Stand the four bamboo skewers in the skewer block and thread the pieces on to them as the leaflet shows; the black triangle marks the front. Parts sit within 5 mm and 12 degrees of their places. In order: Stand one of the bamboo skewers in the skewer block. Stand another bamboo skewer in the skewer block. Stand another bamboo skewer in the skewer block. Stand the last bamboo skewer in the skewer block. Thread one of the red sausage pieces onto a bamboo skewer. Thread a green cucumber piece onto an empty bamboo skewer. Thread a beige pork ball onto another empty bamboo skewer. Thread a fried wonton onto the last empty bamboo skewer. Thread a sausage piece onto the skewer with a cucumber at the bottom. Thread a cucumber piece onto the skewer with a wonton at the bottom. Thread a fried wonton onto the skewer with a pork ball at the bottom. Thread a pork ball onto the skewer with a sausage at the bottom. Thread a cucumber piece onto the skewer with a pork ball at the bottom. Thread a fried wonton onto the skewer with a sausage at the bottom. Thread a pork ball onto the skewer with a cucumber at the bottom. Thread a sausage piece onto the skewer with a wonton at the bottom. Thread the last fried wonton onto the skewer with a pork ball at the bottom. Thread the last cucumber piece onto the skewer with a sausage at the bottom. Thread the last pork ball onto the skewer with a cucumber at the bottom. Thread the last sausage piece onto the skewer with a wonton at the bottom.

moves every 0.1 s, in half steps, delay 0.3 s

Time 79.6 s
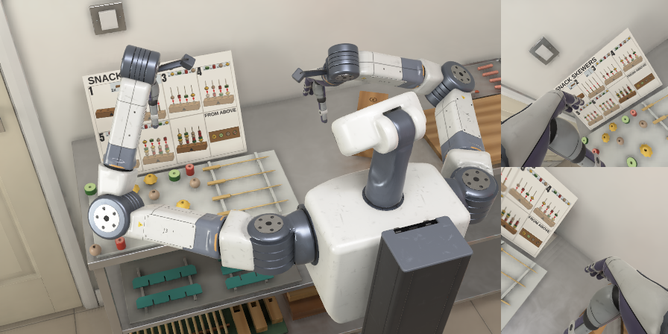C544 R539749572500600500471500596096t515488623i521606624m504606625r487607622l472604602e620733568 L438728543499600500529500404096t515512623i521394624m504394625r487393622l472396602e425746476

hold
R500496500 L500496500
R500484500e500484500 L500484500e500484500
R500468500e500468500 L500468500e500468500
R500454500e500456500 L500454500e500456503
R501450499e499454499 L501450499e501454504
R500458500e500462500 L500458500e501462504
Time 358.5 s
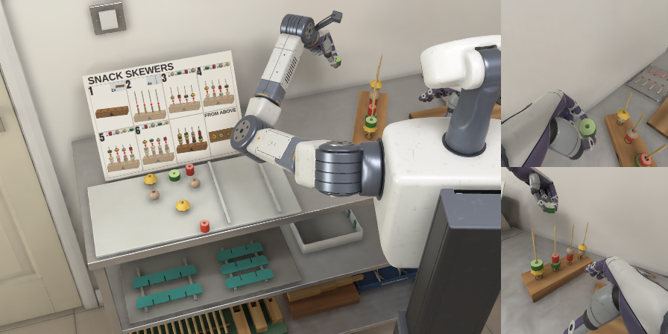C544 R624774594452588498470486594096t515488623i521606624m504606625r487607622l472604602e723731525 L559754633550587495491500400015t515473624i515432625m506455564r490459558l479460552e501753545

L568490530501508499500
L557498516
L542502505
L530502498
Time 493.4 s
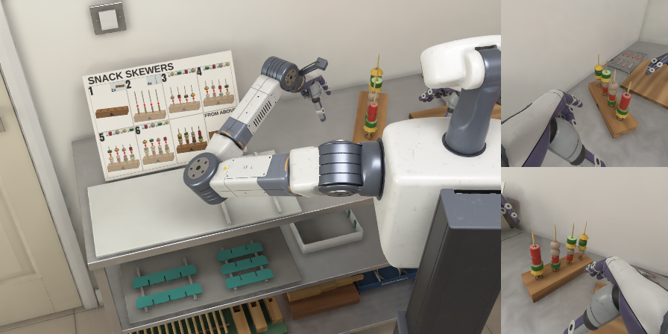C544 R624774594452588498470486594096t515488623i521606624m504606625r487607622l472604602e723731525 L546763590549587490479500402070t515511623i515396624m506456574r490460566l479461559e472755510

L482494493
hold
L497500500
hold
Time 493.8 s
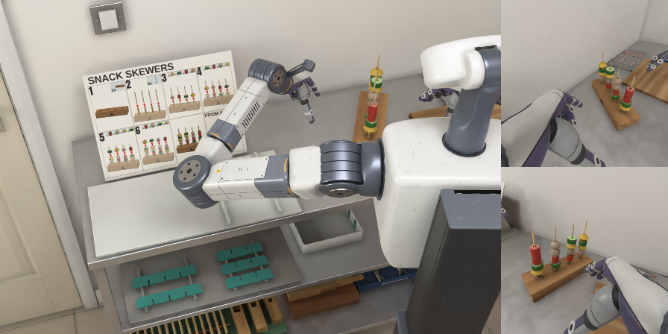C544 R624774593452588498470486594096t515488623i521606624m504606625r487607622l472604602e723731525 L539762587549587490479500402069t515511623i515396624m506456574r490460566l479461559e467751503

hold
hold
hold
hold
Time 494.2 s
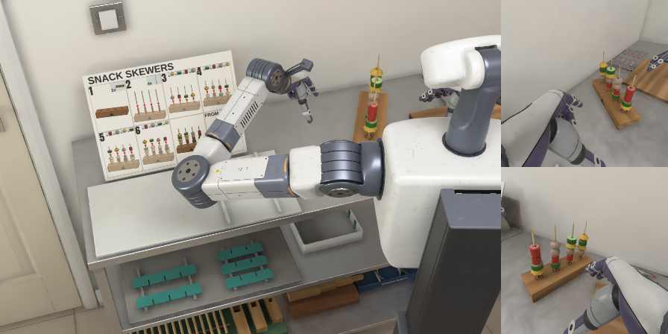C544 R624774594452588498470486594096t515488623i521606624m504606625r487607622l472604602e723731525 L538762587549587490479500402069t515511623i515396624m506456574r490460566l479461559e467750503

hold
hold
hold
hold
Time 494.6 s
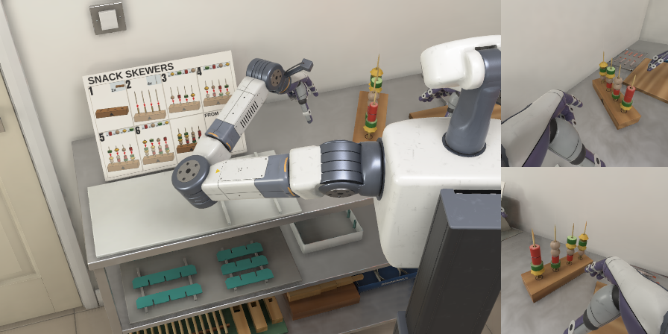C544 R624774594452588498470486594096t515488623i521606624m504606625r487607622l472604602e723731525 L538762587549587490479500402069t515511623i515396624m506456574r490460566l479461559e467750503

hold
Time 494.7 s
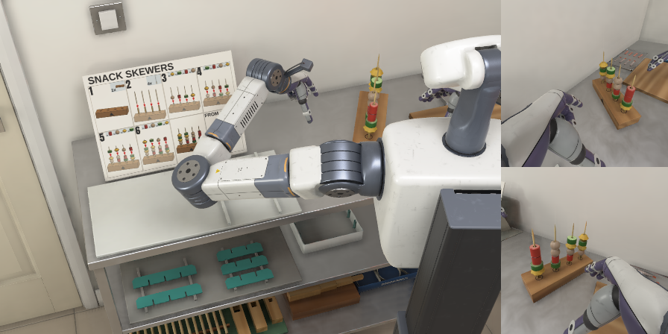C544 R624774594452588498470486594096t515488623i521606624m504606625r487607622l472604602e723731525 L538762587549587490479500402069t515511623i515396624m506456574r490460566l479461559e467750503

hold
hold
hold
hold
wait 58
done
